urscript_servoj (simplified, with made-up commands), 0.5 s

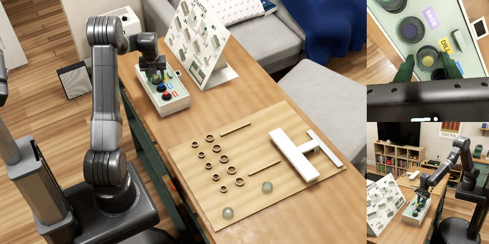R joints -59 52 74 1 46 -6, 425 484 97, 6 12 -99, 90 -43 0, 50. Torso joints 506. Base. Camera 7 -916 1432, 23 62 -75, 90 -43 -8
servoj([-1.0275, 0.9054, 1.2897, 0.0141, 0.8054, -0.1030])
rq_move(140)
set_torso([0.506])
set_base([0.000, 0.000, 0.0000])

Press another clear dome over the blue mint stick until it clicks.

servoj([-1.0166, 0.8294, 1.2912, 0.0152, 0.8800, -0.1136])
set_base([0.000, 0.000, 0.0001])
